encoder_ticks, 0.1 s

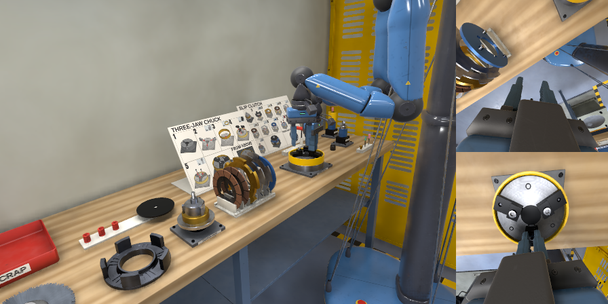R joints -34 -8 103 0 -94 52, 333 -46 107, 0 0 -100, -32 -95 0, 11. L joints 3 -13 127 0 -114 -72, 340 229 218, 1 0 -100, -93 -36 -1, 38. Torso joints 844. Base. Camera 166 1216 533, 40 -86 -33, -91 -40 -7
1663,1954,3214,2047,976,2643,11,2081,1898,3494,2048,757,1229,38,844,0,0,2048

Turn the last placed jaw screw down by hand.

1663,1954,3216,2047,974,2976,0,2080,1898,3494,2048,757,1230,38,844,0,0,2048
